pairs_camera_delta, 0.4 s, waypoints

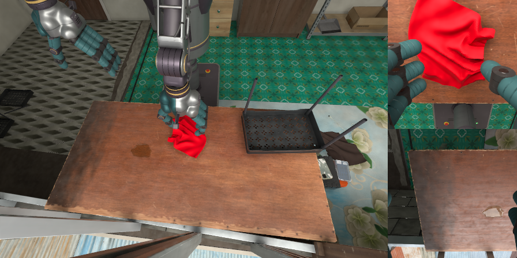R -446 -275 748, 5 48 87, 99 6 -10, 202, tips 0 -119 232, 37 116 235, 0 116 235, -37 116 235. L -41 -23 805, 6 48 88, -99 -6 10, 94, tips 0 62 232, 37 -60 234, 0 -60 234, -37 -60 234. Camera 803, -5 -48 -88

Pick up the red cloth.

R: position x=+0 y=-1 z=+0 thumb thumb_x=+0 thumb_y=+0 thumb_z=+0 | L: position x=+1 y=+4 z=+8 rotation rx=-0.1 ry=+0.0 rz=+0.1 grip=+2 thumb thumb_x=+0 thumb_y=+1 thumb_z=+0 index index_x=+0 index_y=-1 index_z=+0 middle middle_x=+0 middle_y=-1 middle_z=+0 ring ring_x=+0 ring_y=-1 ring_z=+0
